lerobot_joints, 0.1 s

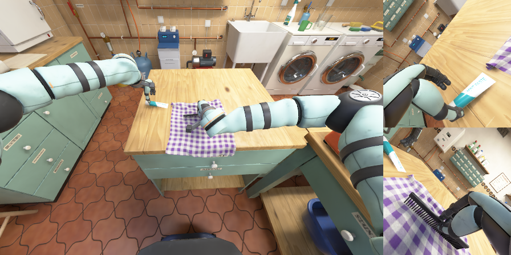R joints 100 49 -93 108 44 -83 127, 632 -69 852, 43 2 -90, 90 5 43, 0, tips 13 32 104, 19 44 106, 4 45 105. L joints 106 49 -91 68 95 -56 57, 729 157 876, 1 0 -100, -99 15 -1, 47, tips 12 -9 104, 18 -69 105, 4 -69 106. Torso joints 143. Base. Head -3 34. Camera 220 -4 1246, 64 -4 -76, -5 -100 1
{"right_j1.pos": 99.8, "right_j2.pos": 49.4, "right_j3.pos": -92.7, "right_j4.pos": 108.5, "right_j5.pos": 43.7, "right_j6.pos": -83.3, "right_j7.pos": 127.0, "right_grip.pos": 0, "right_thumb_x.pos": 12.8, "right_thumb_y.pos": 32.3, "right_thumb_z.pos": 104.0, "right_index_x.pos": 18.9, "right_index_y.pos": 44.3, "right_index_z.pos": 106.0, "right_middle_x.pos": 3.8, "right_middle_y.pos": 45.4, "right_middle_z.pos": 104.9, "left_j1.pos": 106.1, "left_j2.pos": 49.3, "left_j3.pos": -91.4, "left_j4.pos": 68.1, "left_j5.pos": 94.7, "left_j6.pos": -56.4, "left_j7.pos": 57.0, "left_grip.pos": 58, "left_thumb_x.pos": 12.3, "left_thumb_y.pos": -9.5, "left_thumb_z.pos": 104.5, "left_index_x.pos": 17.9, "left_index_y.pos": -69.2, "left_index_z.pos": 105.4, "left_middle_x.pos": 3.7, "left_middle_y.pos": -69.0, "left_middle_z.pos": 105.6, "t1.pos": 142.5, "forward.pos": 0.0, "left.pos": 0.0, "turn_left.pos": 0.0, "pan.pos": -3.0, "tilt.pos": 34.4}

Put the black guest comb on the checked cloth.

{"right_j1.pos": 99.8, "right_j2.pos": 49.4, "right_j3.pos": -92.7, "right_j4.pos": 108.5, "right_j5.pos": 43.7, "right_j6.pos": -83.2, "right_j7.pos": 127.0, "right_grip.pos": 0, "right_thumb_x.pos": 14.5, "right_thumb_y.pos": 47.5, "right_thumb_z.pos": 97.8, "right_index_x.pos": 16.3, "right_index_y.pos": 32.7, "right_index_z.pos": 100.5, "right_middle_x.pos": 4.2, "right_middle_y.pos": 40.4, "right_middle_z.pos": 103.0, "left_j1.pos": 106.1, "left_j2.pos": 49.3, "left_j3.pos": -91.4, "left_j4.pos": 68.1, "left_j5.pos": 94.7, "left_j6.pos": -56.4, "left_j7.pos": 57.0, "left_grip.pos": 59, "left_thumb_x.pos": 12.3, "left_thumb_y.pos": -9.2, "left_thumb_z.pos": 104.5, "left_index_x.pos": 17.8, "left_index_y.pos": -68.5, "left_index_z.pos": 105.4, "left_middle_x.pos": 3.7, "left_middle_y.pos": -68.4, "left_middle_z.pos": 105.6, "t1.pos": 142.5, "forward.pos": 0.1, "left.pos": 0.1, "turn_left.pos": 0.0, "pan.pos": -3.0, "tilt.pos": 34.5}
